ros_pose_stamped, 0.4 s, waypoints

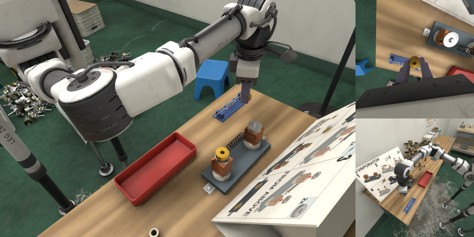R 677 287 104, 0 1 -100, 35 -94 -1, 27. Camera 870 -199 527, -48 53 -70, 80 60 -10
pose: {position: {x: 0.6771, y: 0.2870, z: 0.1041}, orientation: {x: -0.984, y: -0.177, z: -0.001, w: 0.004}}
gripper: {position: 0.0269}

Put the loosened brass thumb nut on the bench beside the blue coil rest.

pose: {position: {x: 0.6739, y: 0.2910, z: 0.0729}, orientation: {x: -1.000, y: -0.026, z: 0.000, w: 0.007}}
gripper: {position: 0.0179}
